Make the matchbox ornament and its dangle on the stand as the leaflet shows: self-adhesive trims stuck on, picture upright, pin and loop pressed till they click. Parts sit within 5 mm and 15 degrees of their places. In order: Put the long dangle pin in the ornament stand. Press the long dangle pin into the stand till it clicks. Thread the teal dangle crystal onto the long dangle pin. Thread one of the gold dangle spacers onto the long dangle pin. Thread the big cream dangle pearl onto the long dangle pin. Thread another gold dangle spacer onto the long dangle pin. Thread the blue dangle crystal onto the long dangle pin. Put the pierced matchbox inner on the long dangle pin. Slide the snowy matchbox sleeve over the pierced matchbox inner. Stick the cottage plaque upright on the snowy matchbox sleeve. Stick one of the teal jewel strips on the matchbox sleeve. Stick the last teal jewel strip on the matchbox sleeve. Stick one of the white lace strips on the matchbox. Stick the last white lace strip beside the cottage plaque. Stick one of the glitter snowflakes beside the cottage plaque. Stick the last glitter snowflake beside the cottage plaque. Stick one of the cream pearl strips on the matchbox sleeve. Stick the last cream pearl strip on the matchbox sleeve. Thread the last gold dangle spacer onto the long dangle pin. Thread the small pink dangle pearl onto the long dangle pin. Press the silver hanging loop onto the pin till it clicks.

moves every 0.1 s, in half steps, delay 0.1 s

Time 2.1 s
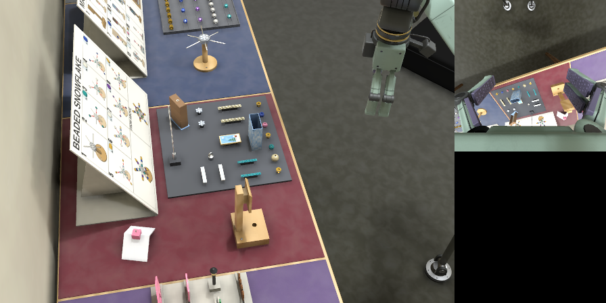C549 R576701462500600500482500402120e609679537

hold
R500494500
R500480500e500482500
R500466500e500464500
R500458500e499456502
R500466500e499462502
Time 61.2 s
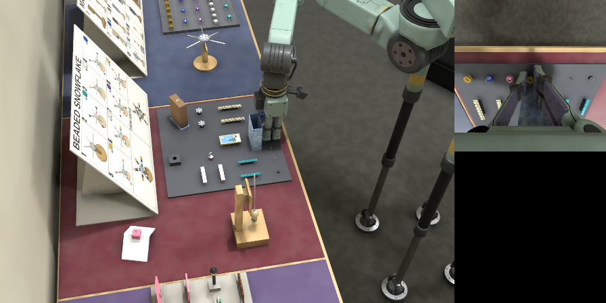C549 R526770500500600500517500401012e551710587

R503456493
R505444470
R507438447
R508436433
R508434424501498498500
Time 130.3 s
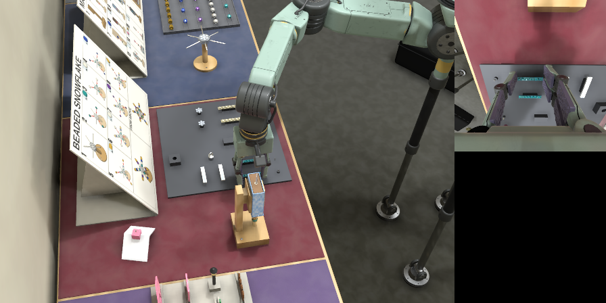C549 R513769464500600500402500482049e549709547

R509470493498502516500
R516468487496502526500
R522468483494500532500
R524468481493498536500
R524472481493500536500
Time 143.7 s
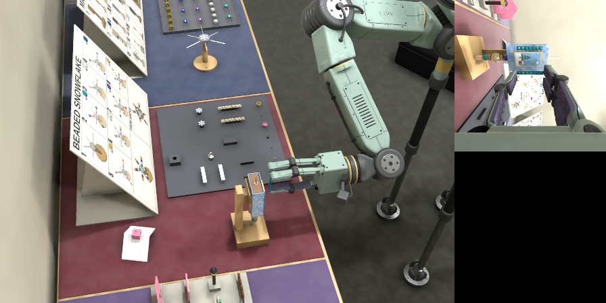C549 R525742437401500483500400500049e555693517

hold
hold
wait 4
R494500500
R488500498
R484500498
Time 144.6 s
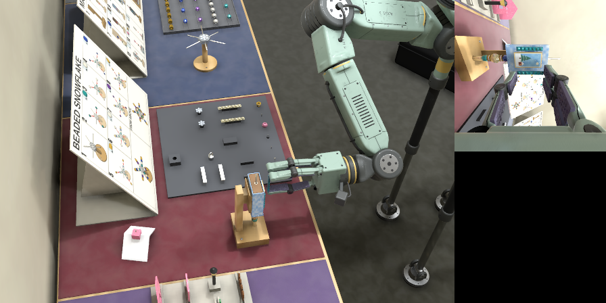C549 R524742437401500483500400500049e555693517

R481500499
R481502499
R488500498
R493500497
R496500499
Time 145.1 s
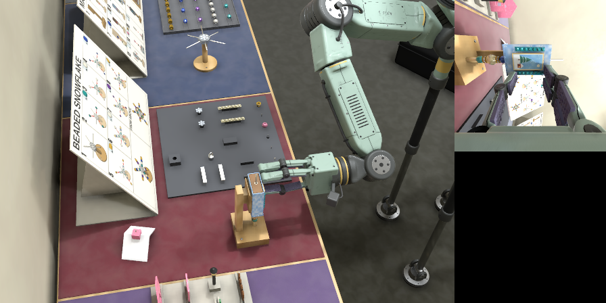C549 R520742436401500483500400500049e555693518

R497500501
hold
hold
hold
hold
R498500499500500500514
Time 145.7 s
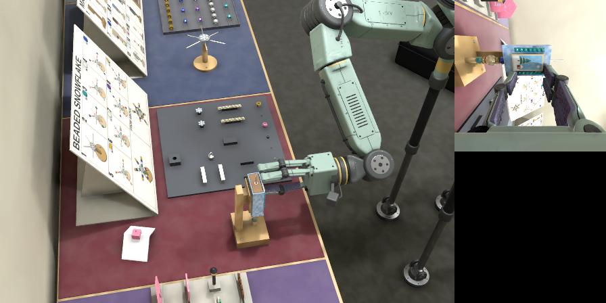C549 R519742436402500483500400500049e555693518

R498500499500500500510
hold
hold
R506500502
R514500503
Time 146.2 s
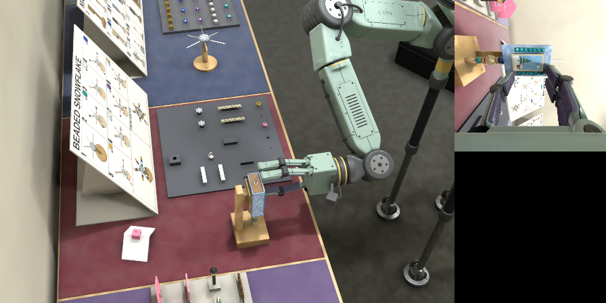C549 R519742436402500483500400500059e555693518

R527500508499502497500
R541500516496506494500e506490489
R539498526490512486500e511480489
R528494532484518479500e506482502
R520494538482524474500
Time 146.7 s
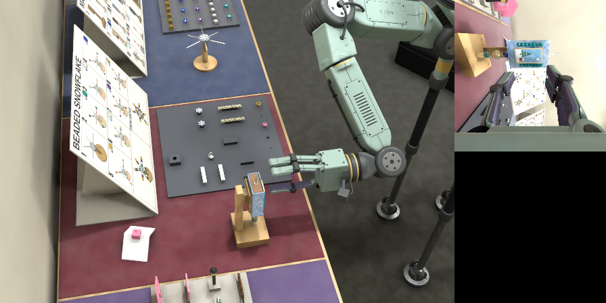C549 R527742440401506488493400505060e556689518

R516496538482524474500
R515496540482524474500e495500524
R516496538482524474500e501486520
R516494538482524474500e500488522
R516496538482524474500
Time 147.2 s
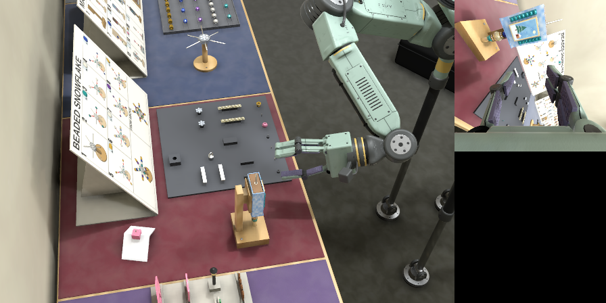C549 R532741450405529506473407525059e555688524

R510500536482522474500
R505502532482524474500e497498531
R498504529482524474500e502488529
R491508524482524474500e498498529
R483514521482522474500
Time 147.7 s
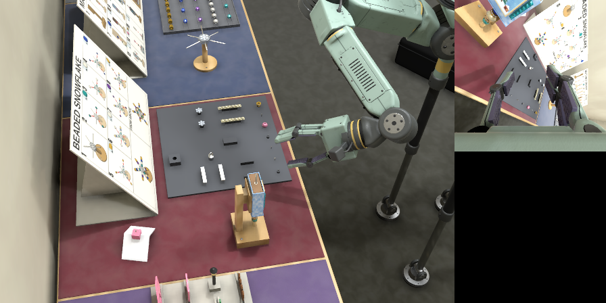C549 R533741459417552517460421546059e554689532

R476518519482522474500e495508530
R468522516482522474500e499498530
R463522512481522476500e496508526
R458526510480524473500
R456530509480524473500
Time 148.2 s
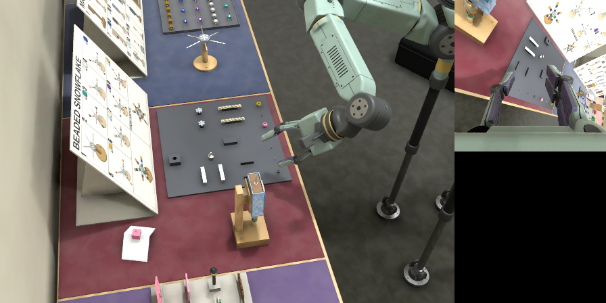C549 R526746463436573522455440566060e552692539

R456528509482522474500
R456526509481522476500
R456528509481522476500
R456528509482522474500
R457526507482522474500
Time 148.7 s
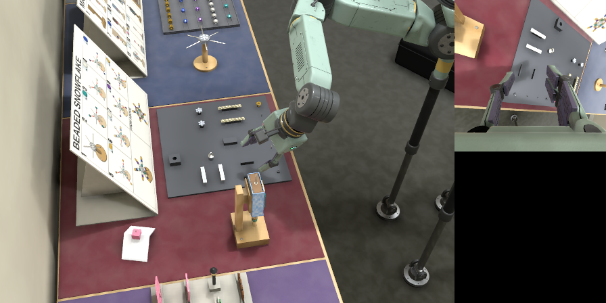C549 R514754465460590520459463584059e550702543

R457526507479522475500
R457528507479522475500
R457528507481522476500
R459526508481522476500
R459524508481522476500
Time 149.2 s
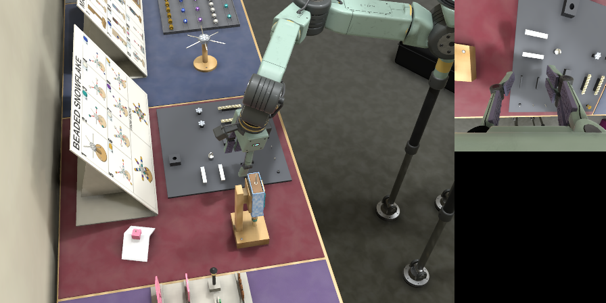C549 R503761467486599509472487595059e549711543

R466520506484518479500
R478514502490512488500
R489508502494506493500
hold
R497500501
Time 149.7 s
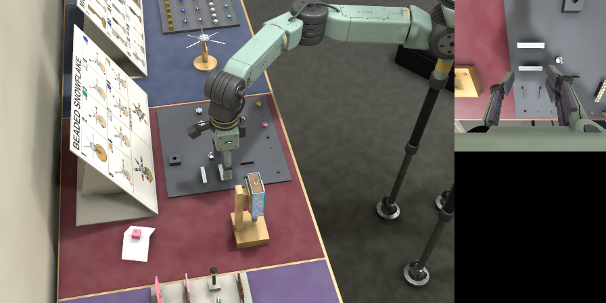C549 R496765468500600500483500598060e548715541

hold
R500500500
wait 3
R500508500
R498514499
R498522499
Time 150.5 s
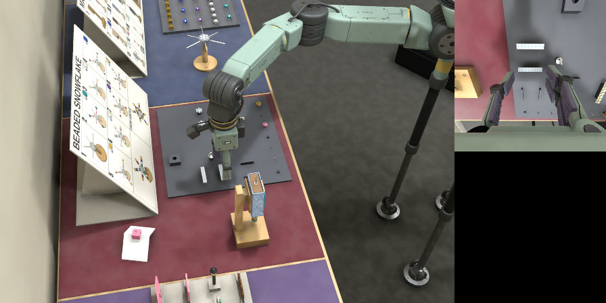C549 R496766468500600500483500598059e548715541

R500522500
R500516500
R500508500
hold
hold
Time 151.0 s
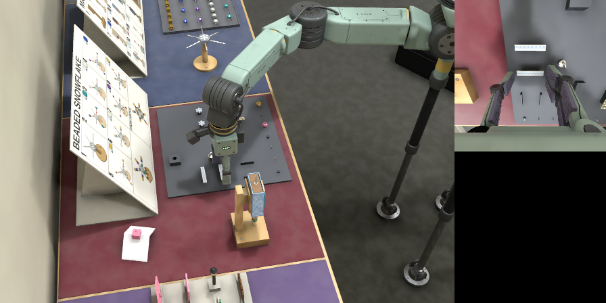C549 R496770468500600500483500598060e548717541

R498500499
R498500499500502500487
R500500500
hold
hold
hold
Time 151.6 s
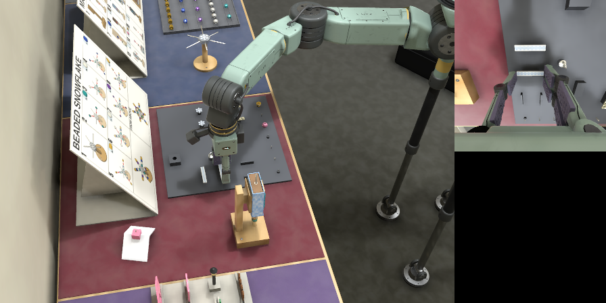C549 R496770468500600500483500599049e548717541

hold
R503490499501498503496
R506480496500500506500
R519470490498500516500
R534470485495500526500
R546470481494500532500
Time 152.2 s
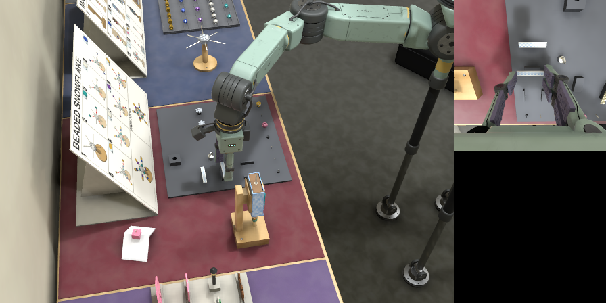C549 R499765466489599498483500599049e549714546

R548470480494500534500
R549472478493500536500e506486534
R547474477493500536500
R547476477495500536500
R547474477495500536500
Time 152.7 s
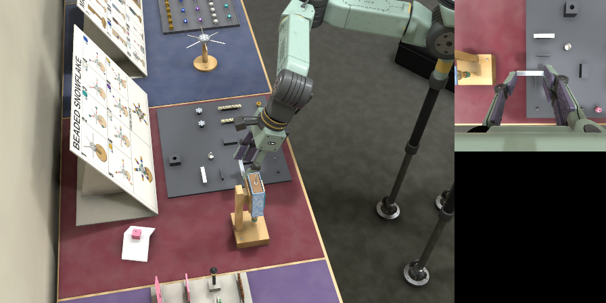C549 R512757461457590493483500599049e550709554

R546474479495500536500
R545476478493498536500
R543478476493498536500
R540482474495500536500
R532486472495502536500
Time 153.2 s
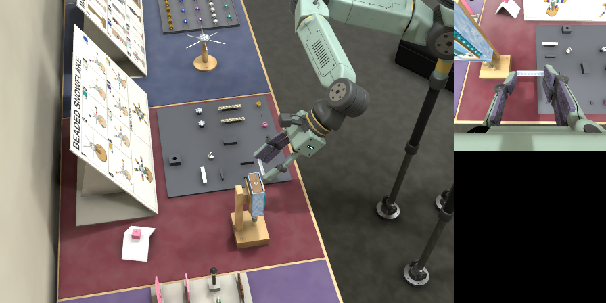C549 R524751455430570488483500598049e550703551

R527490469495500536500
R521494467495500536500
R516498463494500538500e501480434
R509502459492500538500e507470426
R503506458493500536500e508480422
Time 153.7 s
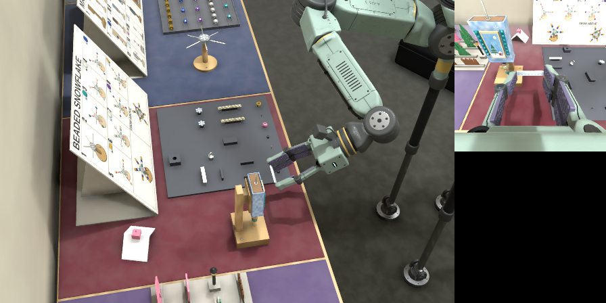C549 R529750445410542484483500599049e551698535

R500508460495500536500e510492418
R497512456495500536500e517488410
R495512456495500536500e523490406
R495510457494500534500e522500414
R491508467496500528500e519504432
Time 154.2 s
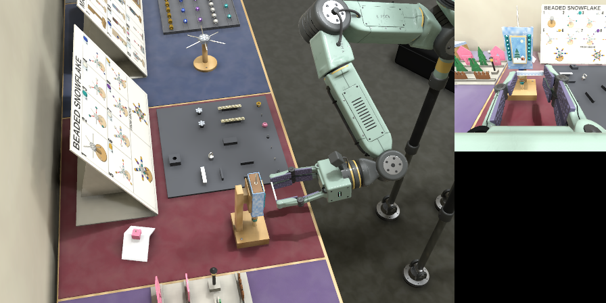C549 R528752434402510483483500599049e555697513

R488506474497498520500e516504453
R489502485498498510500e513494473
R491500495499500502500e509488486
R496500500e507488494
Re503496499
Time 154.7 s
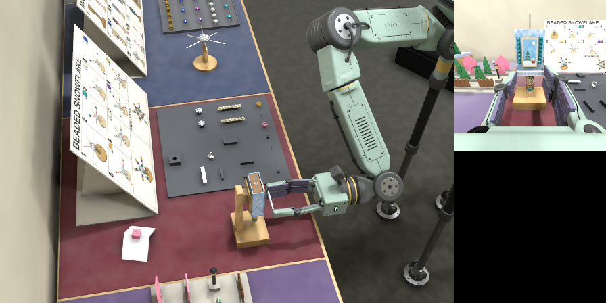C549 R525753431402500483483500598049e558695505

hold
hold
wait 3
R494500500500496500500
R487500499500494500500
R482500497500492500500
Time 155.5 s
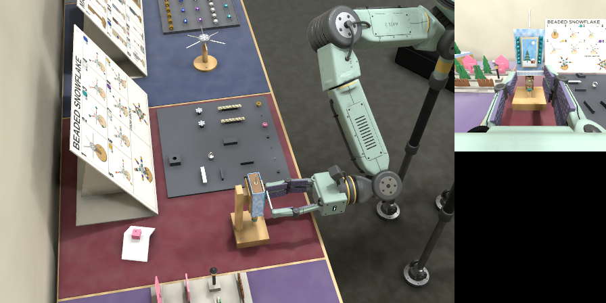C549 R524753431402500481481500598049e558695507

R480502497500492500500
R482500497
R487500499
R492500499
hold
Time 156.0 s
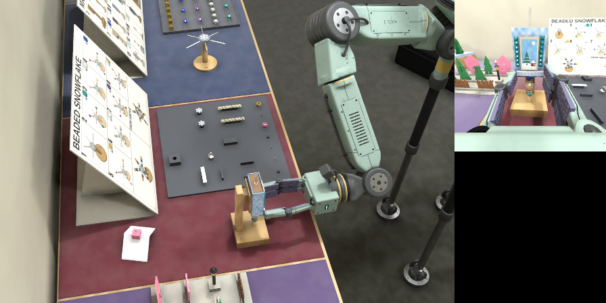C549 R521753430403500477477500597049e557694509

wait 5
R500500500
hold
hold
hold
R500500500500500500515
hold
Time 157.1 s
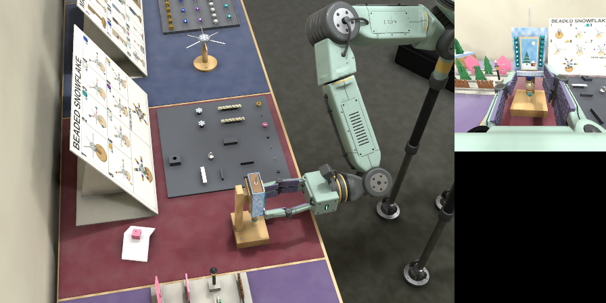C549 R521753430403500477477500597050e557694509

hold
hold
hold
hold
R502500501
R506500502
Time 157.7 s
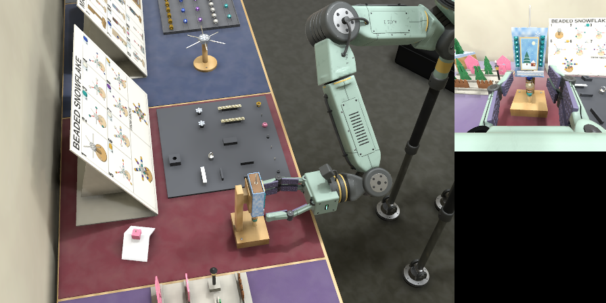C549 R521753430403500477477500597064e557694509

R517500506499500497500
R531498514501500492500
R534496524504500484495
R522492532505502474500
R509490540506502468500
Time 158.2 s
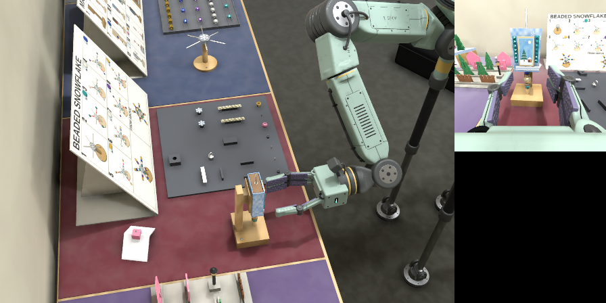C549 R527752435403511478478500597060e557690514

R501488541507502464500e490474582
R501490543507500464500e487490591
R501490543508500462500e487502596
R500492540508502462500e488516589
R496494539507502464500e489524586
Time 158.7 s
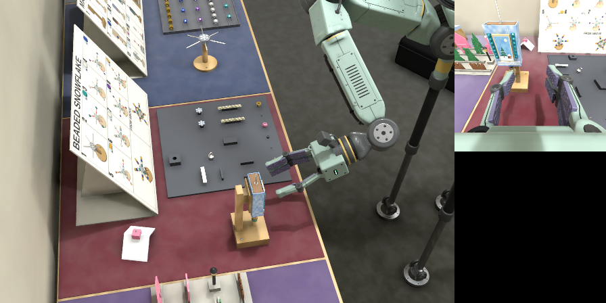C549 R527750446412544481479501598059e554688537

R488496538507500464500e493528574
R478500535507500464500
R471506532507502464500
R462510528507502464500
R455514523507500464500
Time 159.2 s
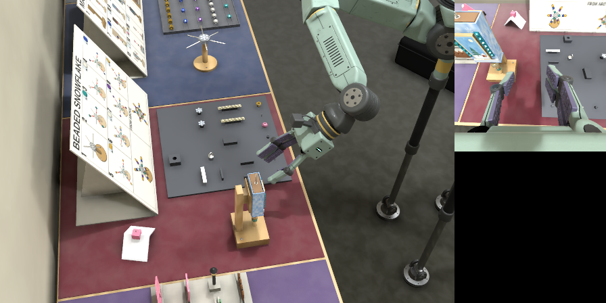C549 R521750455431571485480501598059e553692552

R445518522507500464500
R439522520507500464500
R433524518507502464500
R431526519508502462500
R429526518508502462500
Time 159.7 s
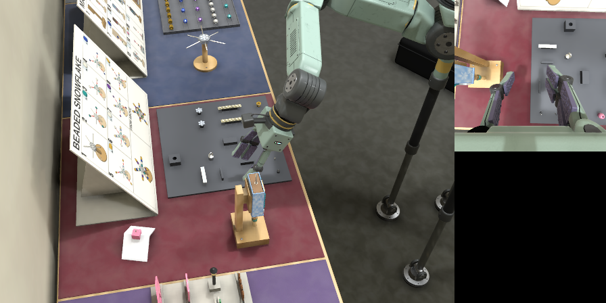C549 R505756460458591491482501598059e552699553

R430524516507500464500
R430524516506500466500
R432526517508502467500
R434526516508502469500
R442520512506500472500
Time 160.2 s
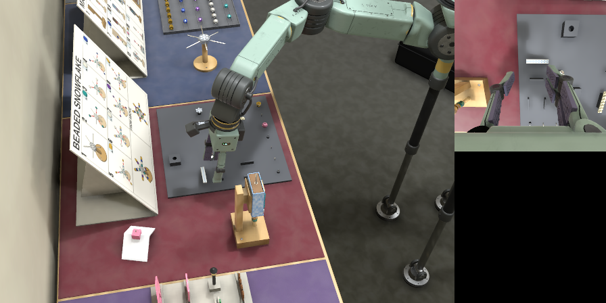C549 R487763464490599498482500598059e549707536

R460514510505500481500
R476506506504502491500
R488502504501502496500
hold
hold
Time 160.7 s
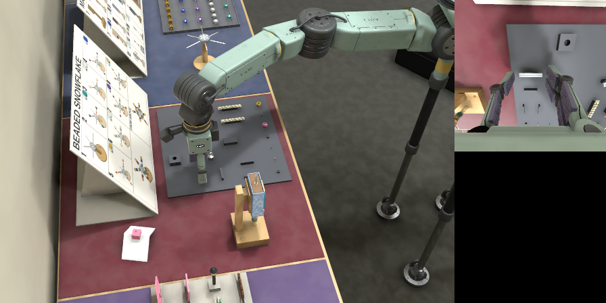C549 R481765465501600500483500598059e550710524

R500500500501500503500
R500500500
hold
hold
R500506500
R500514500
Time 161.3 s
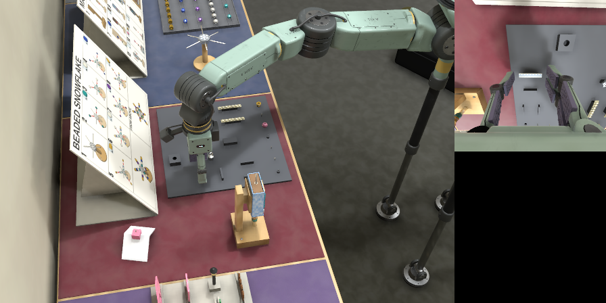C549 R481765465500600500483500598059e550710524

R499522502
R499524502
R500518500
hold
R500502500
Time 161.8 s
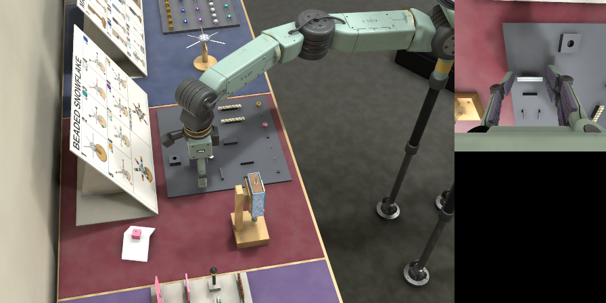C549 R481769465500600500483500599059e550712525

hold
hold
R500500500500500500487
hold
hold
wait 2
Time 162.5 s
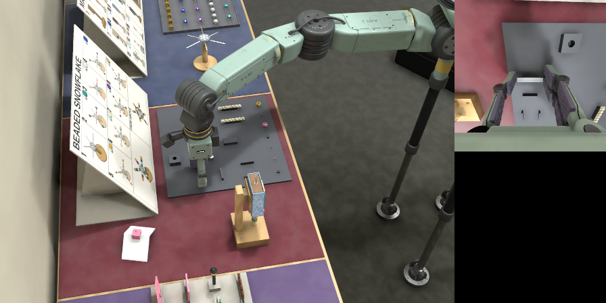C549 R481769465500600500483500598050e550712525

hold
R500500500500500500496
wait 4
R503490499499500502500
R508480497499500504500
R524468492497500514500
R544466487495500524500e500460585
R557466485494500532500
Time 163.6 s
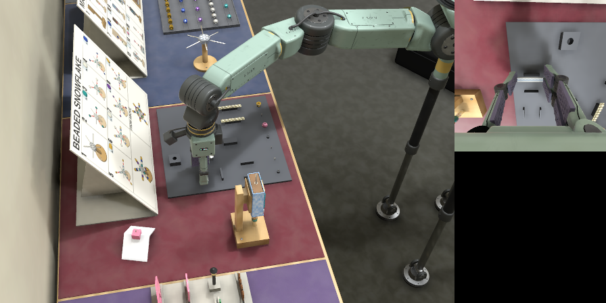C549 R485765464492600499483500599049e549707535

R562468483494500534500
R565468480493500536500
R565470482493500536500
R565470482493500536500
R565470480493500536500
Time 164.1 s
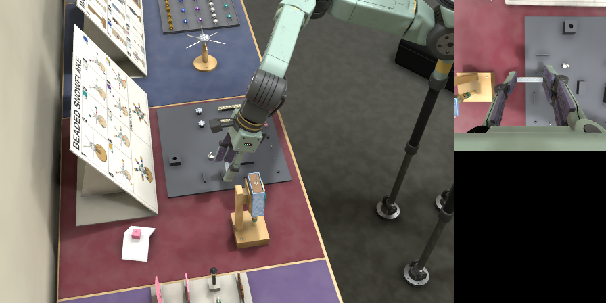C549 R501757460461592493483500599049e552695551

R565472480495498536500e510472512
R563472481495500536500e501496503
R559470480495500536500e498500493
R554472476493500536500e497502480
R549474473495500536500e492510469
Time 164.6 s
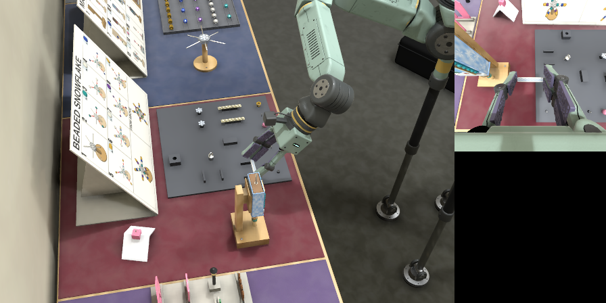C549 R517749455433573488482500598049e553692551

R540474473495500536500e493508457
R534474468494500538500
R524474466495500536500
R516474463495500536500
R511474459494500538500
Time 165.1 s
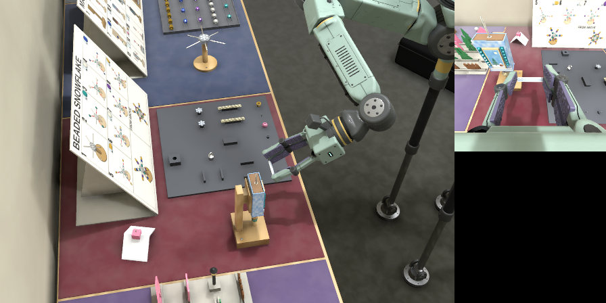C549 R526742447413546484482500598049e553691538

R505476459492500538500e512480430
R501476458493500536500e516478429
R499472457495500536500
R499476459494500534500
R496482466495500530500
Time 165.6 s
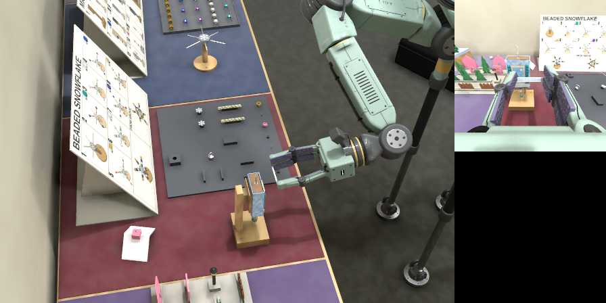C549 R527735436402514483482500598049e556688520

R491488473496500522500
R489492485498500512500
R489496494
hold
hold
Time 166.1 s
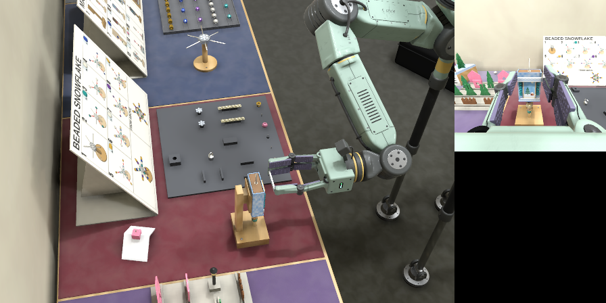C549 R525732431402500483483500598049e557690516

hold
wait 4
R494500500500498500500
R487500499500496500500
R484500498500494500500
R482500497500494500500
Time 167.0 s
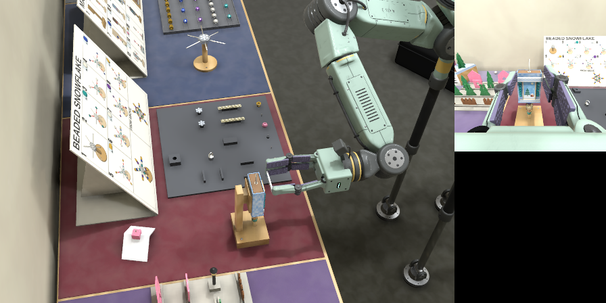C549 R523733431402500481481500598049e556689517

R484500498
R487500499
R494500498
R496500499
hold
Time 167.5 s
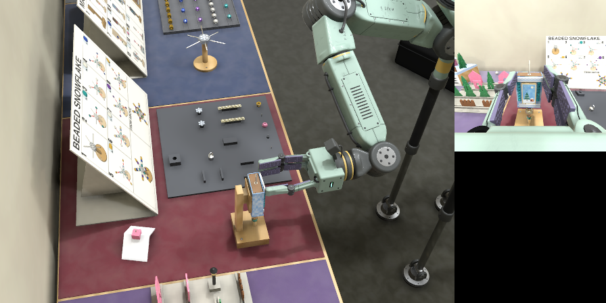C549 R520733430402500479479500598049e556689519

hold
hold
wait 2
R496500499500500500514
hold
hold
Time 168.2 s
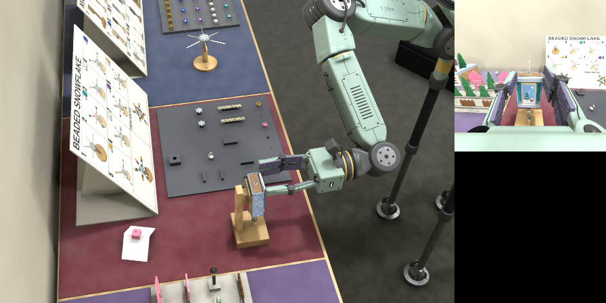C549 R520733430402500479479500598053e556689519

hold
R502500501
hold
R506500502
R514500503
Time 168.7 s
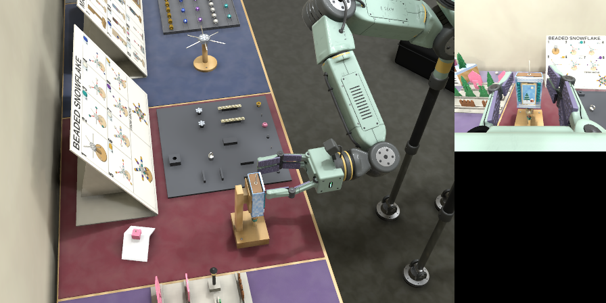C549 R520733430402500479479500598063e556689519

R525502507500500496500
R535506515502500490500
R532514527503500482464e500488523
R518522537506500472500
R503526542507502464500
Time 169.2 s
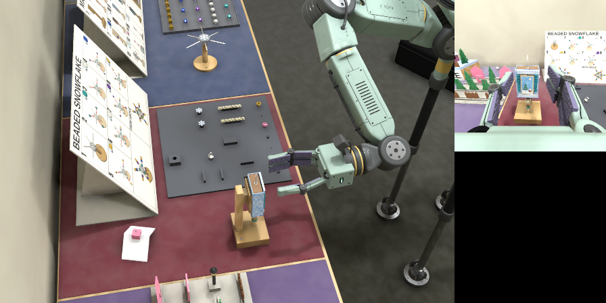C549 R527735435403510479479501598062e556687524

R500528545508502462500
R501528543508502462500
R502528546508500462500
R497528546508500462500e490526571
R492528548508502462500e487540574
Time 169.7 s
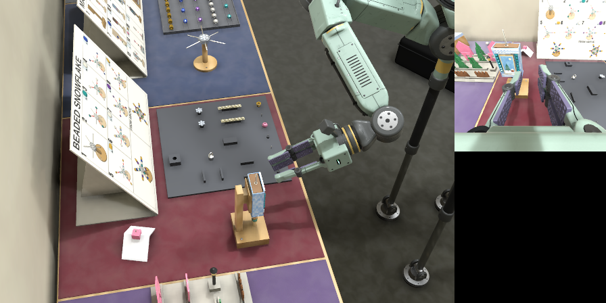C549 R528742446412543481480500598028e554689541

R485528552505502464500e495530575
R476526557505500464500
R466524562507500464500
R457526567508500462500
R450526569507500464500
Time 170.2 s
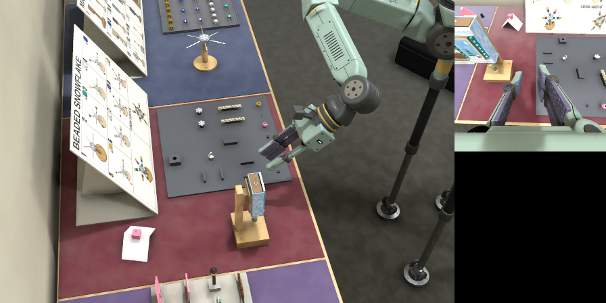C549 R521749461430570486481501598028e554695561

R442526574507502464500
R433526580507502464500
R432526579507500464500
R432524579507500464500
R431524581507500464500e503512514
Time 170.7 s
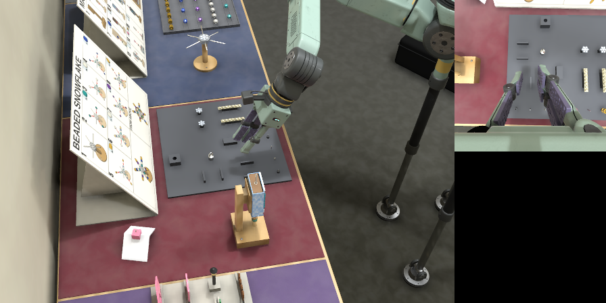C549 R505756481457590491481501598027e557701573

R431524581506502466500e497512501
R431524581508502467500e492516488
R433526580508500467500
R437524575508500469500
R446518563506500472500
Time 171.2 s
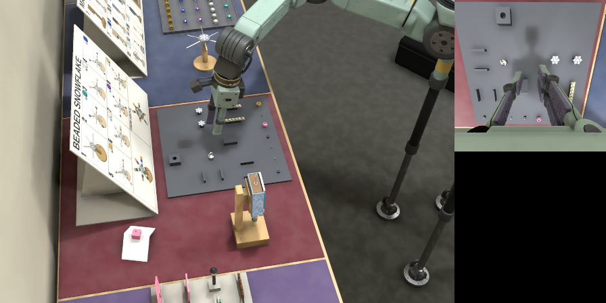C549 R487762502488599497482501598028e555706570

R463512542505500482500
R478508524504500491500
R492502510
hold
hold
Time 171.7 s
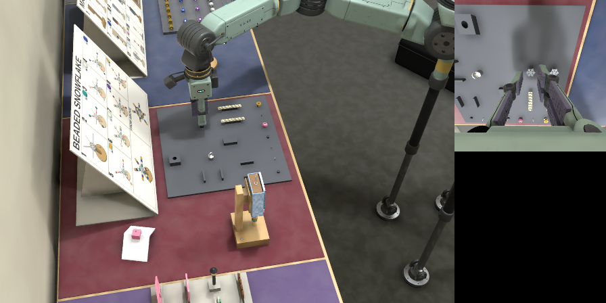C549 R481764510500600500482500598028e553708564

hold
hold
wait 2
R500508500
R498514499
R500522500
